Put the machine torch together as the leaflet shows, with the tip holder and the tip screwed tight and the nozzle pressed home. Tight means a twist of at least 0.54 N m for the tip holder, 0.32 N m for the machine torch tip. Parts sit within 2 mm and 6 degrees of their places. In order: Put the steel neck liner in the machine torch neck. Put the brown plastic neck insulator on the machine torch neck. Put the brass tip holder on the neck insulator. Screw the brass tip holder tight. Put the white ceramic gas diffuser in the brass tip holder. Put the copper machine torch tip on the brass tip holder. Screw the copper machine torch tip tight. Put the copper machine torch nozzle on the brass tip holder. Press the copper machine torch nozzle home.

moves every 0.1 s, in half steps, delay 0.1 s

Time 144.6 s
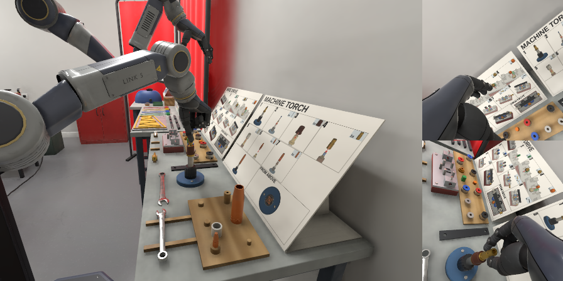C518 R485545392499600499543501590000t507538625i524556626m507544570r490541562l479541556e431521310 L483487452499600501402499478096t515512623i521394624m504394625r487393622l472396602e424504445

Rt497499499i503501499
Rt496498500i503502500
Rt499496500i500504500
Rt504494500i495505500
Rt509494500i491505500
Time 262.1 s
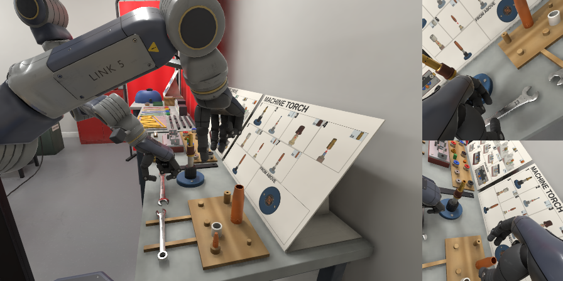C518 R500537344499600500543501590047t515516625i524578626m506578626r490540566l478539559e427522306 L464576377499600501403499478014t517473606i517433608m506457574r490460566l478461560e384532430

L498508502
L498506502
L498504500
L498502500
L498502500
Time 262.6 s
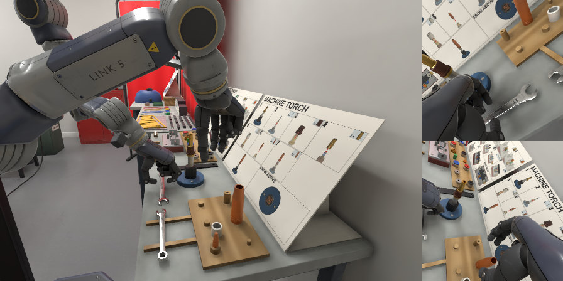C518 R500537344499600500543501590047t515516625i524578626m506578626r490540566l478539559e427522306 L464579377499600501403499478014t517473606i517433608m506457574r490460566l478461560e384532429

hold
L498502502
L498502502
L496504502
L498504500
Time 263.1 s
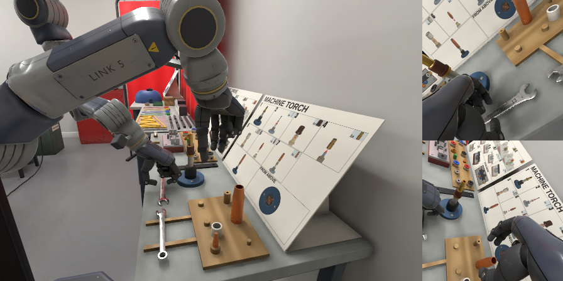C518 R500537344499600500543501590047t515516625i524578626m506578626r490540566l478539559e427522306 L465580377499600501402499478014t517473606i517433608m506457574r490460566l478461560e384532429

L498502500
L498502500
hold
L498502500
L496502502
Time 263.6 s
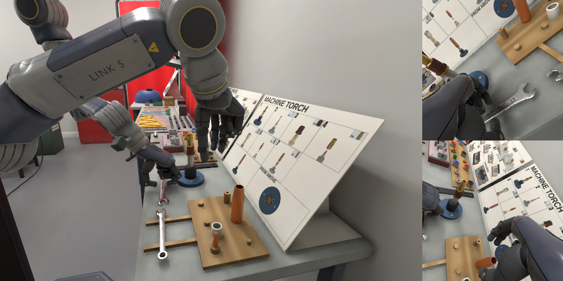C518 R500537344499600500543501590047t515516625i524578626m506578626r490540566l478539559e427522306 L465581377499600501403499478014t517473606i517433608m506457574r490460566l478461560e384532429

L496502502
hold
L498502500
L498502500
L498502502
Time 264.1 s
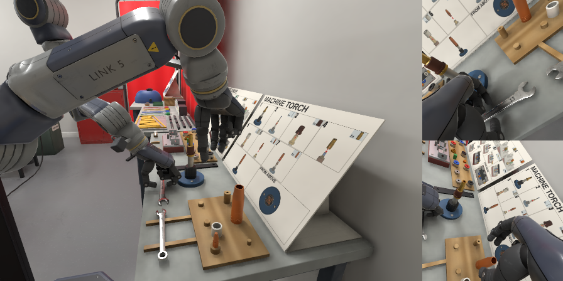C518 R500537344499600500543501590047t515516625i524578626m506578626r490540566l478539559e427522306 L464582377499600501403499478014t517473606i517433608m506457574r490460566l478461560e384532429

L498502502
L498502502
L498502500
L498502500
L496502502
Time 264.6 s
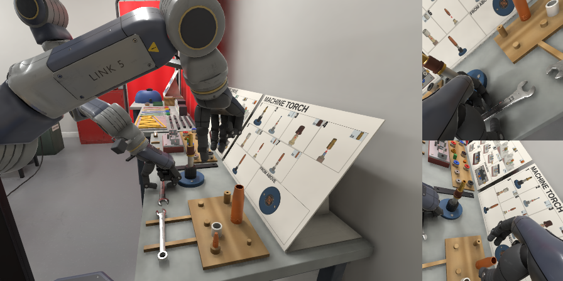C518 R500537344499600500543501590047t515516625i524578626m506578626r490540566l478539559e427522306 L464582377499600501402499478014t517473606i517433608m506457574r490460566l478461560e384532429

L496502502
L498502502
L498502502
L498502500
L498502502
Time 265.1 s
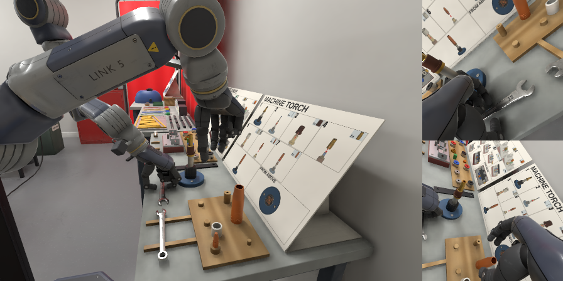C518 R500537344499600500543501590047t515516625i524578626m506578626r490540566l478539559e427522306 L464583377499600501402499478014t517473606i517433608m506457574r490460566l478461560e384532429

L498502502
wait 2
Lt500495500i500504501
hold
Li500504501
L498502500i501505500
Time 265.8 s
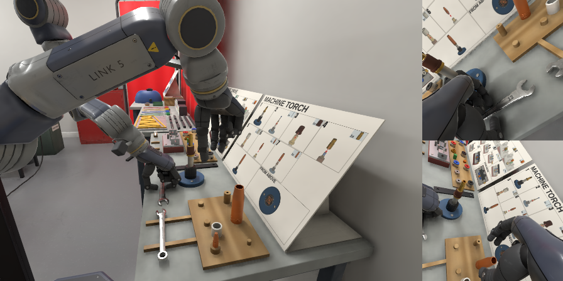C518 R500537344499600500543501590047t515516625i524578626m506578626r490540566l478539559e427522306 L465583377500600501403500478009t517470606i518436607m506457574r490460566l478461560e384532429

Lt500499500
Lt500498500i500505500
Lt500497500i500504501
Lt500497500i500504501
Lt501501500i500501500
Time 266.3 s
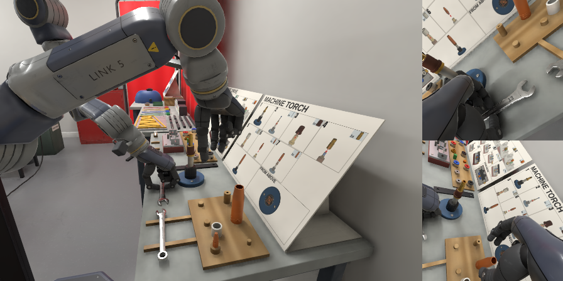C518 R500537344499600500543501590047t515516625i524578626m506578626r490540566l478539559e427522306 L465583377500600501403500478003t517467606i518441608m506457574r490460566l478461560e384532429

Lt501499498i501502498m500500499r500500499l501500499
L496502500t501497498i501503498m500500497r500500497l501500497
L496500500
Lm500500497r500500497l500500497
Lt500497499i500504499m500500497r500499497
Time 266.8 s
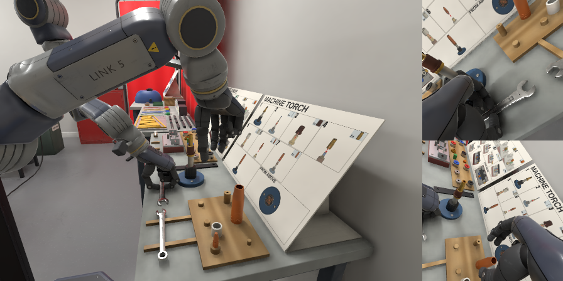C518 R500537344499600500543501590047t515516625i524578626m506578626r490540566l478539559e427522306 L465584377499600501403500478002t518466606i519442607m506457571r490460563l479461557e384532429

L498502502l500499498
Lm500499498
hold
hold
L498500502
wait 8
L498496500
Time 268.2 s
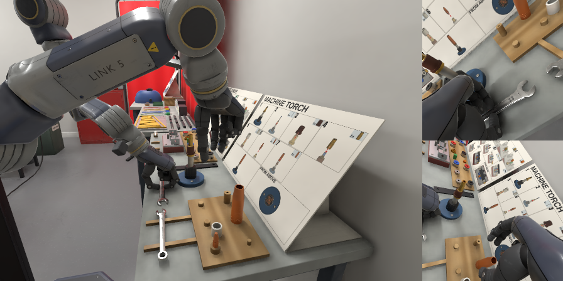C518 R500537344499600500543501590047t515516625i524578626m506578626r490540566l478539559e427522306 L465583377499600501402499478002t518466606i518442607m506456568r490459561l479460555e384532429

L498494500
L498492500
L498490502
L496490502
L496492502
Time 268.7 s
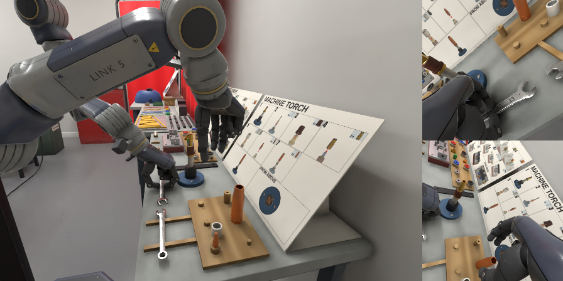C518 R500537344499600500543501590047t515516625i524578626m506578626r490540566l478539559e427522306 L465582377499600501402499478002t517466606i518443608m506456568r490459561l479460555e384532429

L498492500
L498490500
L498490500
hold
Lt500496499i501505498m500500499r500499499l500500499
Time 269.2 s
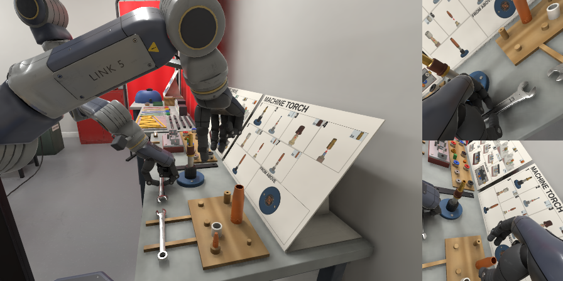C518 R500537344499600500543501590047t515516625i524578626m506578626r490540566l478539559e427522306 L465580377499600501402500478002t517466606i518443608m506456568r490459561l479460555e384532429

hold
hold
Lt501494497i501505497r500500499
Lt501493497m500500499r500500498l500499499
Lt501492496i501505498m500500498r500499498l500499498
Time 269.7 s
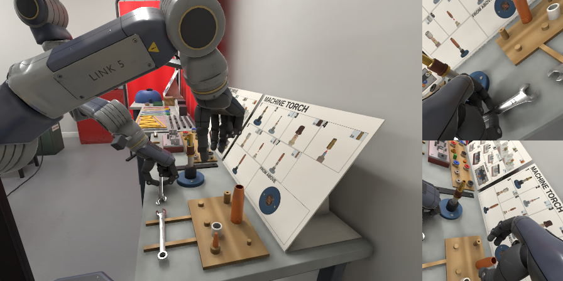C518 R500537344499600500543501590047t515516625i524578626m506578626r490540566l478539559e427522306 L465580377499600501402499478001t517466607i519444607m506456567r490458560l478460554e384532429

hold
Lm500499498r500499498l500499498
hold
hold
hold
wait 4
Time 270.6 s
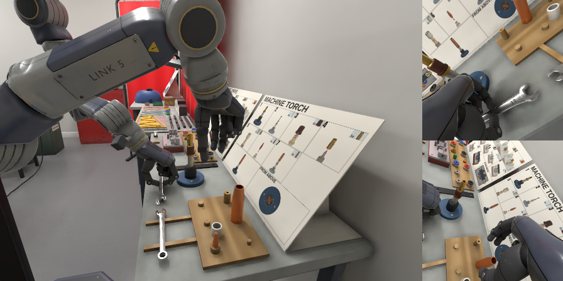C518 R500537344499600500543501590047t515516625i524578626m506578626r490540566l478539559e427522306 L465580377499600501402499478001t517466608i519445607m506455564r490457556l478458551e384532429

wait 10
Lt501491495i500504499m500500499
hold
hold
hold
L498496502
L498494502
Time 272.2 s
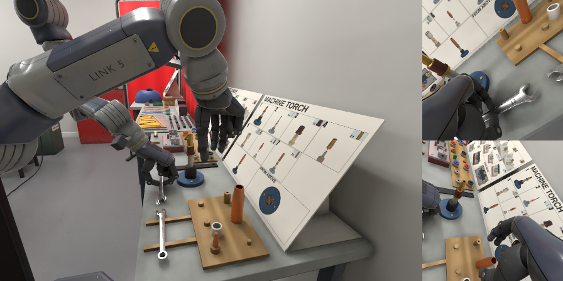C518 R500537344499600500543501590047t515516625i524578626m506578626r490540566l478539559e427522306 L465580377499600501402499478001t517466608i519444607m506455563r490457556l478458551e384532429

L500490500
L500488498
L500486496
L502484496
L505486493
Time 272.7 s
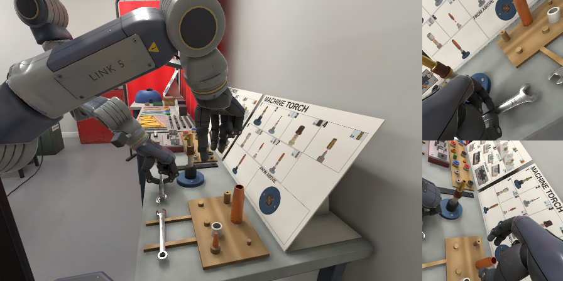C518 R500537344499600500543501590047t515516625i524578626m506578626r490540566l478539559e427522306 L465578377499600501403499478001t517466608i519444607m506455563r490457556l478458551e385532429

L505488493
L505492493
L503494494
L503496496
L502498498
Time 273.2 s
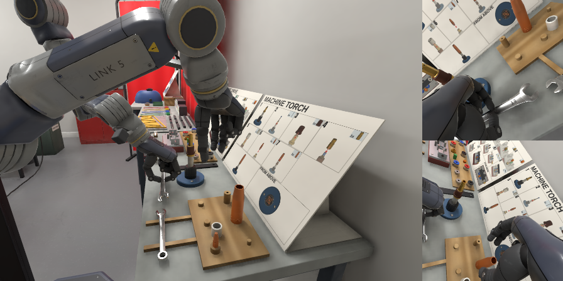C518 R500537344499600500543501590047t515516625i524578626m506578626r490540566l478539559e427522306 L467575375499600501402499478001t517466608i519444607m506455563r490457556l478458551e388531428

hold
hold
L498498498
L500498496
L503496494
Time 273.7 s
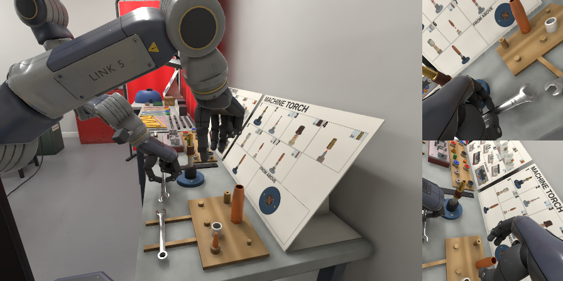C518 R500537344499600500543501590047t515516625i524578626m506578626r490540566l478539559e427522306 L467575374499600501403499478001t517466608i519444607m506455563r490457556l478458551e389530428

L505496491
L509496489
L510498487
L512496482
L514496482500502500500
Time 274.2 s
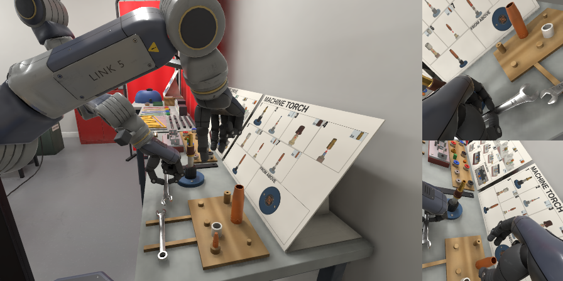C518 R500537344499600500543501590047t515516625i524578626m506578626r490540566l478539559e427522306 L470575370499600501402499478001t517466608i519444607m506455563r490457556l478458551e393529426

L516496482500506500500
L518498484500508498500t502491494i501503499
L521498487500510498500
L521496491498510500500
L523496493498508500500
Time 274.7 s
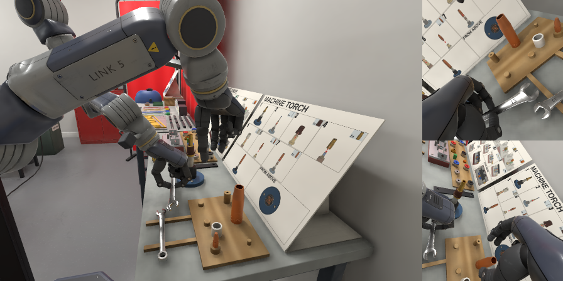C518 R500537344499600500543501590047t515516625i524578626m506578626r490540566l478539559e427522306 L476575366500600501401500484001t518465607i519444608m506455563r490457556l478458551e399526424

L522498495500508500500
L517500494500508500500
L514506496500508498500
L508510499
L502512502
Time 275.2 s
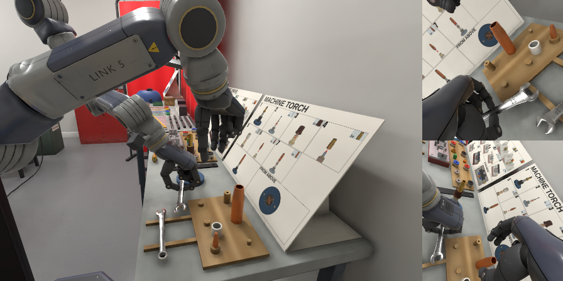C518 R500537343499600500543501590047t515516625i524578626m506578626r490540566l478539559e426522306 L481576364500600501400500492001t518465607i519444608m506455563r490457556l478458551e403524423

L498508500
L498504500
hold
hold
hold
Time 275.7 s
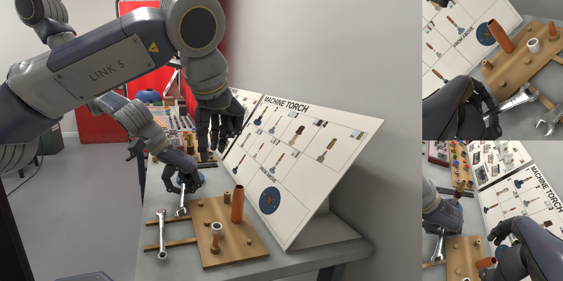C518 R500537344499600500543501590047t515516625i524578626m506578626r490540566l478539559e426522306 L482578364500600501400500492001t518465607i519443608m506455563r490457556l478458551e403524422

hold
L496500502
L496502502
L498504502
L498504500
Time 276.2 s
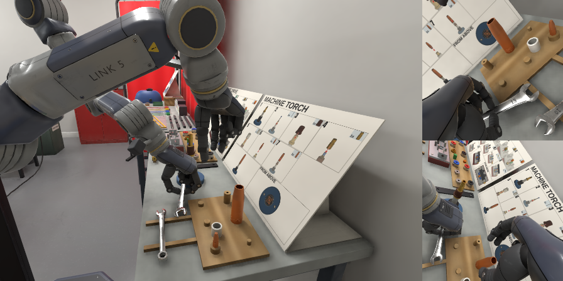C518 R500537344499600500543501590047t515516625i524578626m506578626r490540566l478539559e426522306 L482578364500600501400500492001t518465607i519443608m506455563r490457556l478458551e403524423

L498502500
L496502502
L496502502
L496502500
L498502500
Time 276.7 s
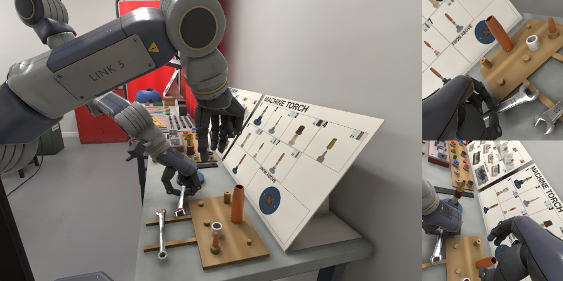C518 R500537344499600500543501590047t515516625i524578626m506578626r490540566l478539559e426522306 L481579364500600501400500491001t518465607i519443608m506455563r490457556l478458551e403524422

L498502502
L498502502
Li500506497
hold
hold
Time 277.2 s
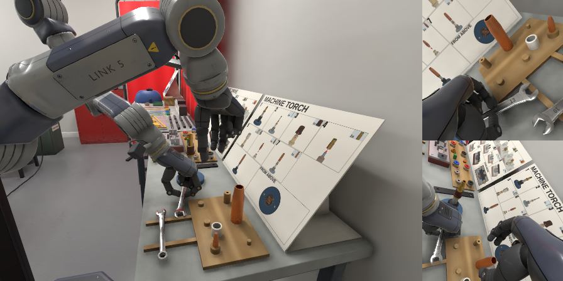C518 R500537344499600500543501590047t515516625i524578626m506578626r490540566l478539559e426522306 L482580364500600501400500492001t517465606i518442609m506455563r490457556l478458551e403524422

L498502502t501496498i501504498
Lt501500500i501500500
Lt500501500i500498500
Lt500503500i500497500
Lt500505501i500496500
Lt500508501i499491500m500501503r500501502l500501501
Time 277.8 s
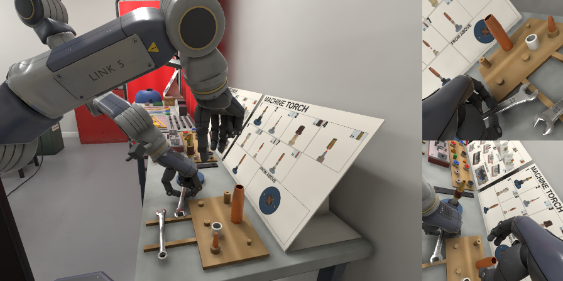C518 R500537344499600500543501590047t515516625i524578626m506578626r490540566l478539559e427522306 L482580364500600501400500492004t517466606i518440609m506455563r490457556l478458551e403524422

Lt500506501i499492499m500501507r500502504l501502505
Lt500504500i499495499m500502507r500501503l500501503
Lm500500506r500501506l501502503
Lm500500504l501502503
Li500501500m500500503r500501505
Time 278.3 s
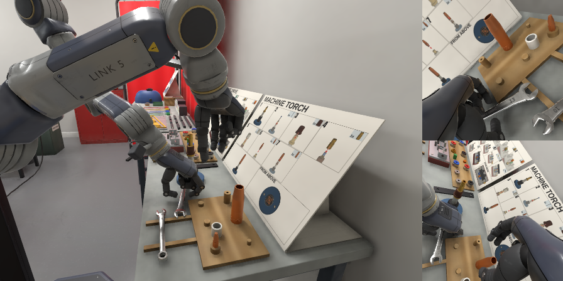C518 R500537344499600500543501590047t515516625i524578626m506578626r490540566l478539559e427522306 L482581364500600501400500492015t517474606i518431608m506457570r490459560l478460554e403524422

Lm500500502
Ll500500501
Ll500500501
hold
L496496502t499502500i499498500l500499501
L496492502
L496488500t499503500i499497500l500499501
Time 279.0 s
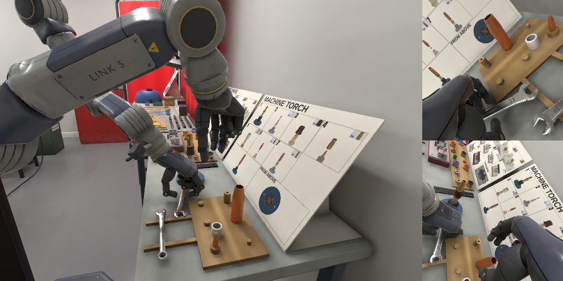C518 R500537344499600500543501590047t515516625i524578626m506578626r490540566l478539559e426522306 L481580364500600501400500492016t517475606i517432608m506456574r490460566l479462558e403524422

L496480500
L496476500t500502500i500498500
L496474502
L496474502t500503500i500498500
L496474502
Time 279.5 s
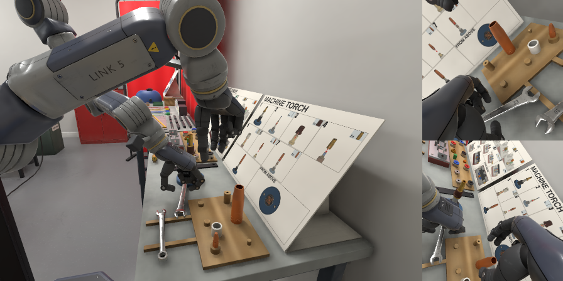C518 R500537344499600500543501590047t515516625i524578626m506578626r490540566l478539559e426522306 L481575364500600501400500492021t517478606i517428608m506456574r490460566l478461559e403524423

L496480500t500503500i500497499
L498484500
L498490500
hold
hold
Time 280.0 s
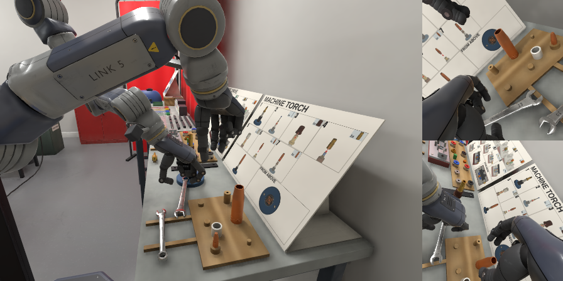C518 R500537344499600500543501590047t515516625i524578626m506578626r490540566l478539559e426522306 L481571364500600501400500492026t517481606i517425607m506456574r490460566l478461559e403524423

Li500500501
Lt500502504i499497506m500500504
Lt501509513i501487515m499495523
Lt501519517i503477516m499472544
Lt498526511i506477509m500448543
Lt499520504i506485502m501446525
Lt499511500m501467506
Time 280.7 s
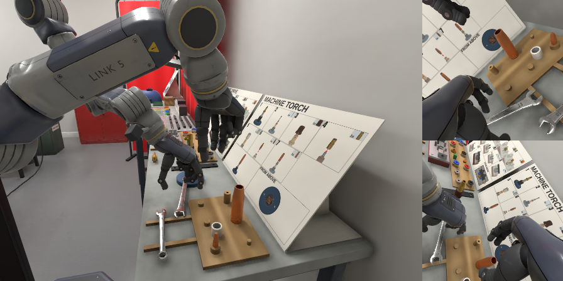C518 R500537344499600500543501590047t515516625i524578626m506578626r490540566l478539559e426522306 L481571364500600501400500492070t517501624i519401625m505430619r490460566l478461559e403524423

Lt499504499i502498500m501484500
hold
hold
Lt500501500
hold
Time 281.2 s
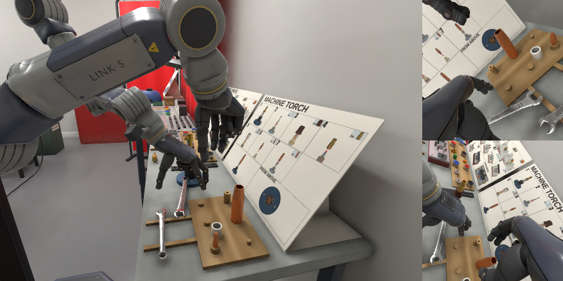C518 R500537344499600500543501590047t515516625i524578626m506578626r490540566l478539559e426522306 L481571364500600501400500492096t515512623i523395625m506394625r490460566l478461559e403524423

hold
Lt500497501i500502501m500503500
Lt500496501i500505501m500504500
Lt500496501m500505500
L498500500500502500500t500497501i500502500
Lt500491502i500504500m500506500r500500499l500500499
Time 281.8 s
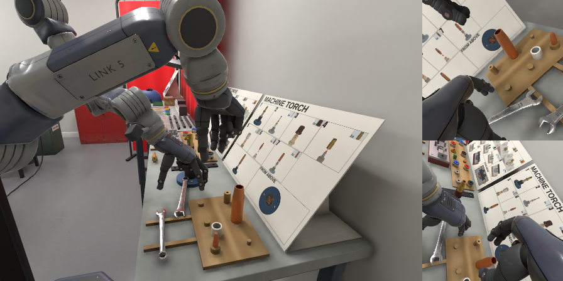C518 R500537344499600500543501590047t515516625i524578626m506578626r490540566l478539559e426522306 L481571364500600501400500492095t515509624i523400626m506398625r490460566l478461559e403524423

L498500502502502500500t500494500r500500501l501500500
Lt500497500i500504500m500505500r500500501
L496500500502502498500t499500499i500503500m500505500l500500501
L496502500t499497499i501503499m500505500
L498502502500502498500i501503500m500505500
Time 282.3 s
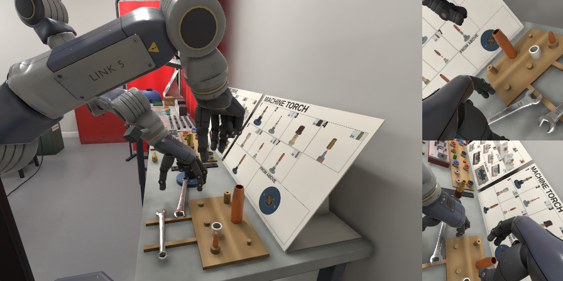C518 R500537344499600500543501590047t515516625i524578626m506578626r490540566l478539559e426522306 L481571364501600502400501494081t515502625i523406626m506406625r490460566l479461560e403524423

L498500502502502498500t500496500i500504500m500505500
L498500502502502498500t500494500i500505500m500505500
L498500500502502498500t500494500m500505500
L498502502502502500500t500495500i500505500m500505500
L498502502502502500500t500495500i500505500m500505500
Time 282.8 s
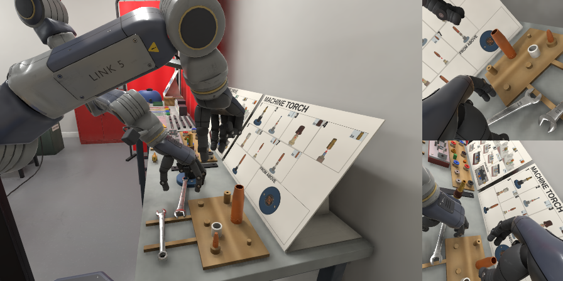C518 R500537344499600500543501590047t515516625i524578626m506578626r490540566l478539559e426522306 L481572364502600504400502496065t515494624i524413625m506414625r490460566l478461560e403524423

L498500502500502498500t500495500i500505500m500505500
L498500500500502498500t500495500i500505500m500505500
L498500500502502498500t500496500i500505500m500505500
L500500502t500496500i500505500m500505500
L498500502500502500500t500496500i500505500m500505500
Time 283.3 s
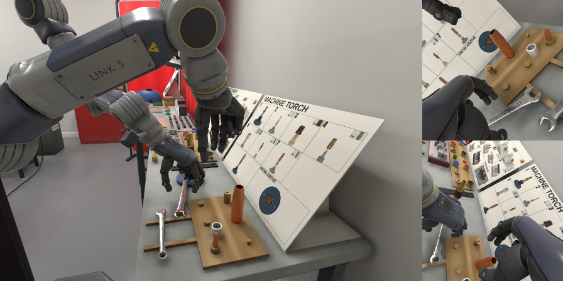C518 R500537344499600500543501590047t515516625i524578626m506578626r490540566l478539559e426522306 L481572364503600505400504497051t515487624i524421625m506422625r490460566l478461560e403525423

L498500502500502500500t500496500i500505500m500504500
Lt500496500i500505500m500505500
Lt500496500i500505500m500504500
L498498502t500496500i500505500m500505500
L498502502t500496500i500505500m500504500
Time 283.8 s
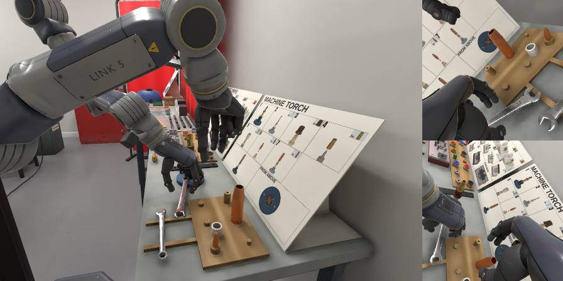C518 R500537344499600500543501590047t515516625i524578626m506578626r490540566l478539559e427522306 L481573364503600505400503498037t515481624i524429625m506429625r490460566l478461560e402525423

L498506502t500496500
L498508502t500496500
L498508500t500498500
L496508500t501495499i500503499m500503499r500500499l500500499
L496506500t500498500i499500500m501500500l501500500
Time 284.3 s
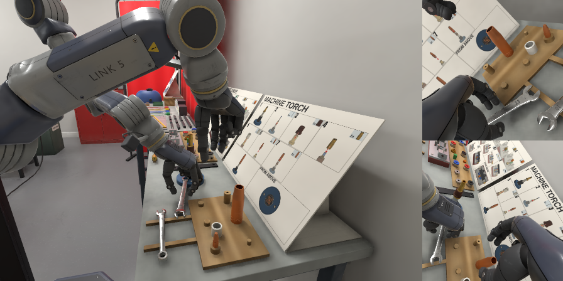C518 R500537344499600500543501590047t515516625i524578626m506578626r490540566l478539559e426522306 L481575364503600505400503498028t515476624i524433625m506433625r490460566l478461560e402525423

L496506502t500495499i500502499m500502499l500500499
L498506502t501490498i499505499m500504499r500500497l500500498
L498506502t500501500i500499500m500499500r499500500l500500501
L498506500l500500501
Li501496501m500497501r500500502
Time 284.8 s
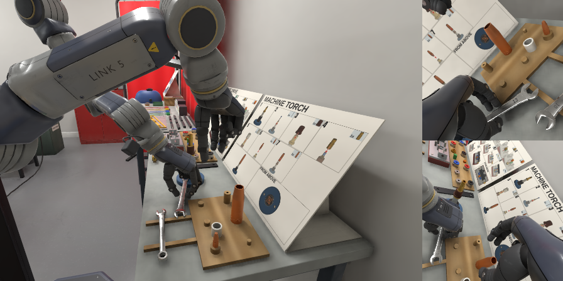C518 R500537344499600500543501590047t515516625i524578626m506578626r490540566l478539559e426522306 L481577364503600505400503498017t516468623i523437624m506436624r490460564l479461558e402525423

Lt500502501
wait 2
L498498502t500497500i500501500m500502500
Lt500495499r500500499
L498498504t501489497i500504499m500505498r500500498l501500498
L497498504t501488497i499505499m500505498r500500497
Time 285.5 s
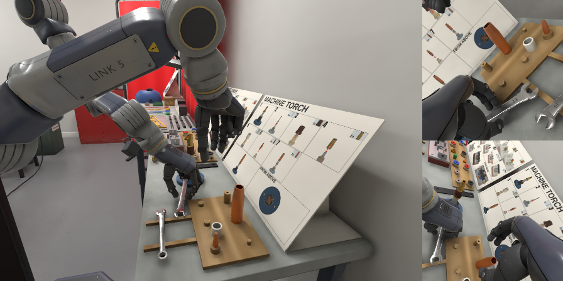C518 R500537343499600500543501590047t515516625i524578626m506578626r490540566l478539559e427522306 L481577364503600505400503498020t515470624i524435625m506435625r490460566l478461559e402525423

Lt500501501i500501501m500502501r500500501l500500501
Lt499507502i500501501m500497502
L498498502t500501500i500500499m499500500r500500501l500500501
Lt501488496i499506498m500507497r500500498l501500497
Lt502480493i499508497m500510496r500500497l501500497
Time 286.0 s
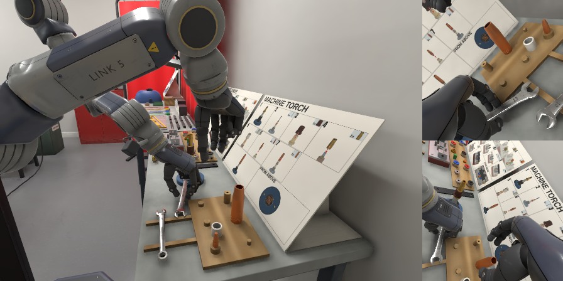C518 R500537344499600500543501590047t515516625i524578626m506578626r490540566l478539559e426522306 L481577365503600505400503498017t515469624i523438625m506436625r490460566l478461560e402525423

Lt501484495r500500497
Lt501486496i499507498r500500497l501500498
Lr500500497l501500498
Lt501486495i499508498m499508497r500500497l500500498
Lr500500497l500500498
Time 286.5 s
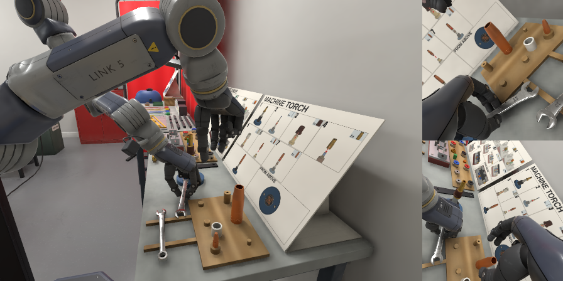C518 R500537344499600500543501590047t515516625i524578626m506578626r490540566l478539559e426522306 L481577365503600505400503498009t516463623i523439624m507439624r490460561l479461555e402525423

hold
Lr500499498l500499498
hold
hold
Li499508497r499499499l500499499
hold
hold
Lm500508497r500499499l500499499
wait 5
L496496500
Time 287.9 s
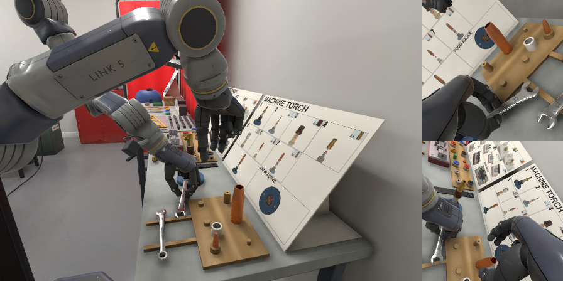C518 R500537344499600500543501590047t515516625i524578626m506578626r490540566l478539559e427522306 L481577365503600505400503498008t516463623i523440624m507440624r490458556l478458551e402525423

L496494500
L498492498
L498492498t502485494i499508497r500499499e508496503
L496494498t501489497i499506499m499506498r500499500
L496494500t501494498
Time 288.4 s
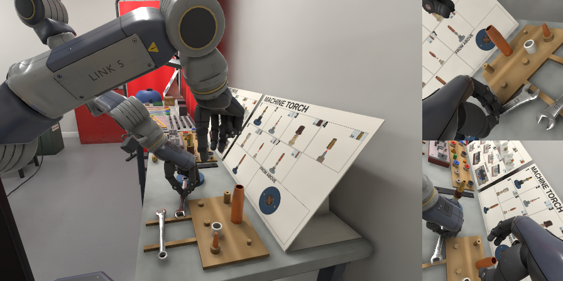C518 R500537344499600500543501590047t515516625i524578626m506578626r490540566l478539559e427522306 L481575364503600505400504498000t516456620i523444623m506442624r490458556l478458551e402525424

L498492500t501495498i499504499m500503499
L498492502t501492497i499506498m500504499
Lt499507504i501500502m501500503r500502510l501503509
Lt499506504
Lt499504503i501502501m500502502
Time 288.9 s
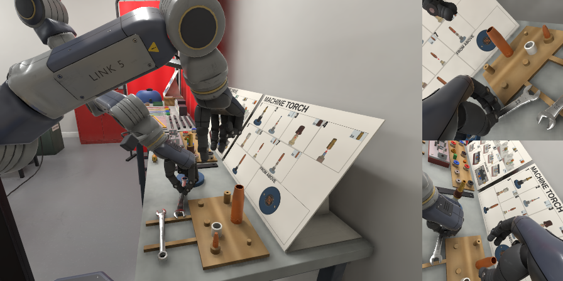C518 R500537344499600500543501590047t515516625i524578626m506578626r490540566l478539559e427522306 L481574364503600505400503498000t516456622i523444625m506446625r490459562l479460556e403525424

Lt500499501i500505500m500504500r500500502
Lt501495498i499504498m499504498l500500499
L498500502t501486495i498508497m499507496r500500497l500500497
L497500504t502481492i498509496m499509495l501500497
L497500504t501491497i499505499m500505498r500500497l501499497
